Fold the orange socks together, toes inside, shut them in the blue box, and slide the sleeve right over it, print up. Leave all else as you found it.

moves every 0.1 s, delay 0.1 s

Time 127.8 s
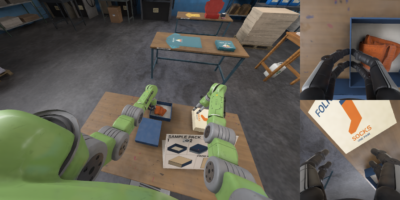C552 R607677369499599517427511433105t519440647i518560647m482560647r482440647e577612286 L505704383500600500598500478000t518507646i518494647m482494647r482507646e479616313

hold
hold
hold
R504499496500498499500
R510499493500496499500
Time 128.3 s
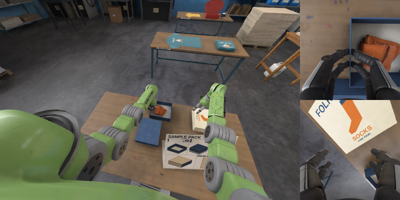C552 R607677369499599517427511433105t519440647i518560647m482560647r482440647e577612286 L505703383500600500598500478000t518507646i518494647m482494647r482507646e479616313

R518499488500494499500
R524500484500491498500
R529500482499489497500
R532500480499488496500
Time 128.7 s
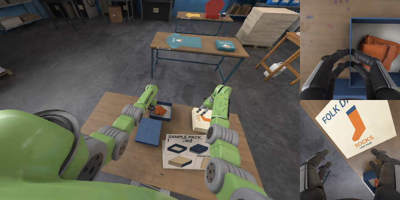C552 R615677364499599517433512426105t519440647i518560647m482560647r482440647e580613284 L505704383500600500598500478000t518507646i518494647m482494647r482507646e479616313

R532501479499488496500
R531502479499488497500
R531501479500488497500
R530502479500488497500
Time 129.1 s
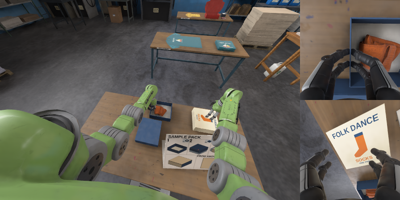C552 R629678357501599516449514415105t519440647i518560647m482560647r482440647e586612281 L505704383500600500598500478000t518507646i518494647m482494647r482507646e479616313

R530503479499490497500
R530504479499491498500
R530507479499491498500 Li500520490r500480489
R529509479499491498500
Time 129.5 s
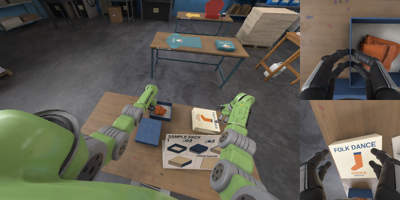C552 R641679349502599515462515409105t519440647i518560647m482560647r482440647e592612277 L505703383500600500598500478000t518507646i518494647m482494647r482507646e479616313

R527510481499492498500
R523509483499493499500
R517507486499494499500
R511504490500496499500
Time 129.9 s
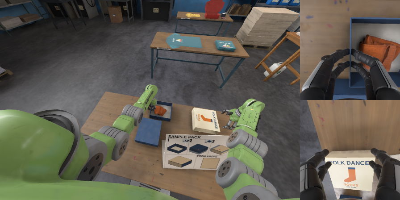C552 R654685340502599514476514404105t519440647i518560647m482560647r482440647e599609276 L505703383500600500598500478000t518507646i518494647m482494647r482507646e479616313

R505501495
hold
hold
hold
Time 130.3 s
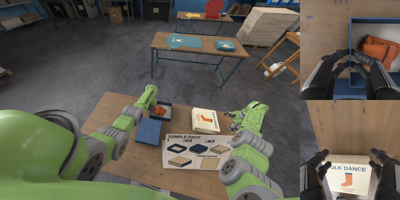C552 R658686338502599514479514403105t519440647i518560647m482560647r482440647e602608276 L505703383500600500598500478000t518507646i518494647m482494647r482507646e479616313

hold
R498501499
R497503499
R497507500
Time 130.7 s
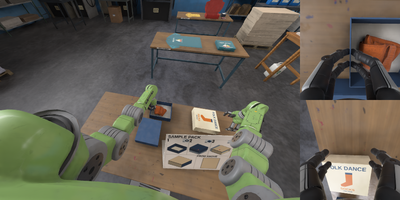C552 R658687338502599514479514403105t519440647i518560647m482560647r482440647e602608276 L505704383500600500598500478000t518507646i518494647m482494647r482507646e479616313

R496510501
R496512502500500499500
R496513501
R496514500
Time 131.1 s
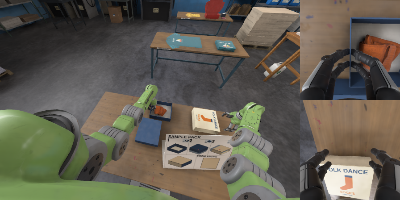C552 R657691339502599513479514403105t519440647i518560647m482560647r482440647e602608277 L505703383500600500598500478000t518507646i518494647m482494647r482507646e479616313

R496514500
R496513500
R496511499
R497508499
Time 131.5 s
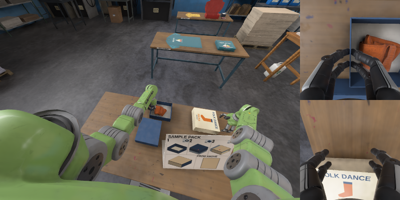C552 R656698340502599513479514403105t519440647i518560647m482560647r482440647e603607279 L505703383500600500598500478000t518507646i518494647m482494647r482507646e479616313

R497504498
R497500498
hold
hold
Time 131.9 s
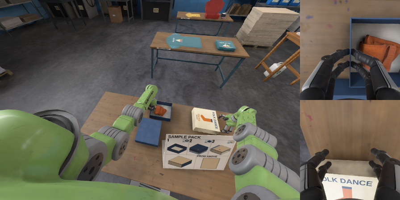C552 R656701340502599513479514403105t519440647i518560647m482560647r482440647e605604281 L505704383500600500598500478000t518507646i518494647m482494647r482507646e479616313

hold
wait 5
B500501500
B500502500
B500503500
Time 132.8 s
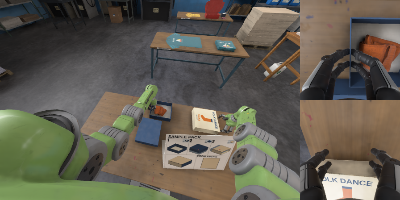C552 R656701340502599514479514403105t519440647i518560647m482560647r482440647e605604281 L504703383500600500598500478000t518507646i518494647m482494647r482507646e478616313

B500503500
B500503500
B500503500
B500503500
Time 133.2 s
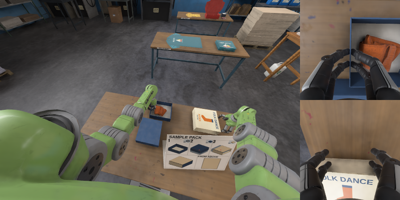C552 R656701340503599514479514403105t519440647i518560647m482560647r482440647e605604281 L505704383500600500598500478000t518507646i518494647m482494647r482507646e479616313

B500504500
B500504500
B500504500
B500505500
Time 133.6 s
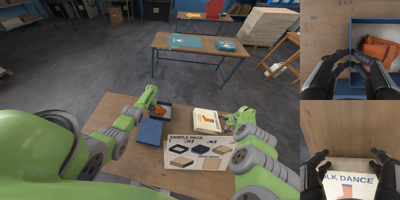C552 R656701340502599514479514403105t519440647i518560647m482560647r482440647e605604281 L504703383500600500598500478000t518507646i518494647m482494647r482507646e479616313

B500505500
B500505500
B500505500
B500506500
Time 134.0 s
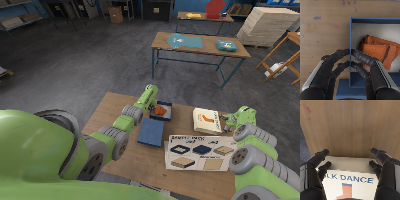C552 R656701340502599514479514403105t519440647i518560647m482560647r482440647e605604281 L505704383500600500598500478000t518507646i518494647m482494647r482507646e479616313

B500505500
B500505500
B500506500
B500506500
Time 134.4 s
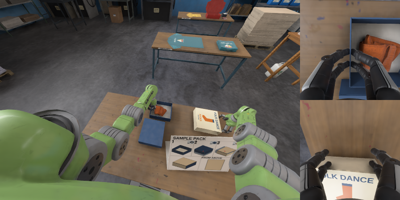C552 R656701340502599514479514403105t519440647i518560647m482560647r482440647e605604281 L505704383500600500598500478000t518507646i518494647m482494647r482507646e479616313

B500505500
B500505500
B500505500
B500505500
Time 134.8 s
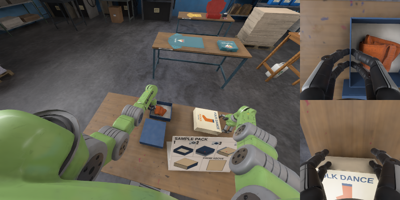C552 R656701340502599514479514403105t519440647i518560647m482560647r482440647e605604281 L505704383500600500598500478000t518507646i518494647m482494647r482507646e479616313

B500505500
B500505500
B500505500
B500504500
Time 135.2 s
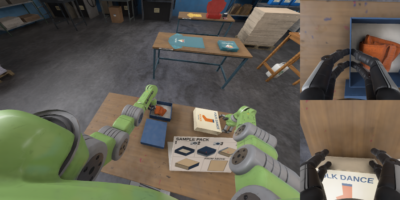C552 R656701340502599514479514403105t519440647i518560647m482560647r482440647e605604281 L504703383500600500598500478000t518507646i518494647m482494647r482507646e479616313

B500504500
B500504500
B500503500
B500503500
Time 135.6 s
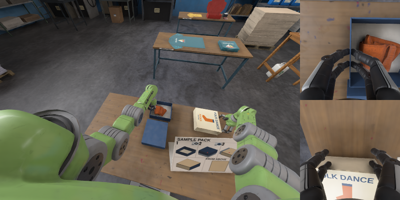C552 R656701340502599514479514403105t519440647i518560647m482560647r482440647e605604281 L505703383500600500598500478000t518507646i518494647m482494647r482507646e479616313

hold
B500502500
B500502500
hold
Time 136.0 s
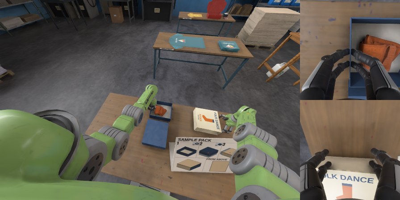C552 R656701340502599514479514403105t519440647i518560647m482560647r482440647e605604281 L505704383500600500598500478000t518507646i518494647m482494647r482507646e479616313

hold
B500501500
hold
B500501500
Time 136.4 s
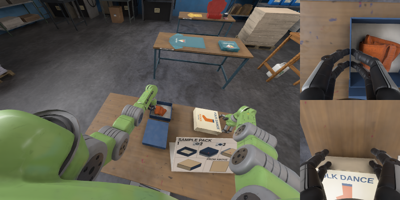C552 R656701340502599514479514403105t519440647i518560647m482560647r482440647e605604281 L504703383500600500598500478000t518507646i518494647m482494647r482507646e479616313

B500502500
B500505500
B500506500
B500507500
